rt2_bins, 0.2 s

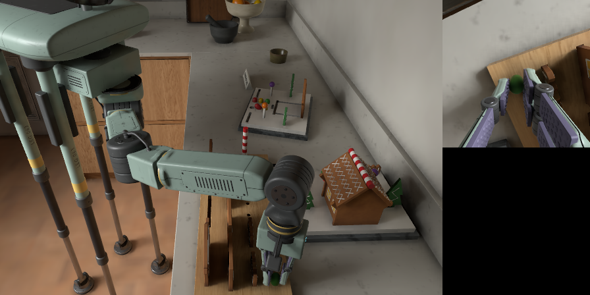R 845 -221 53, 0 0 -100, -98 -21 0, 18. Base. Camera 978 -648 682, -43 69 -59, 85 53 0

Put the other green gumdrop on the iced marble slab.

0 124 149 137 128 128 139 222 128 128 128
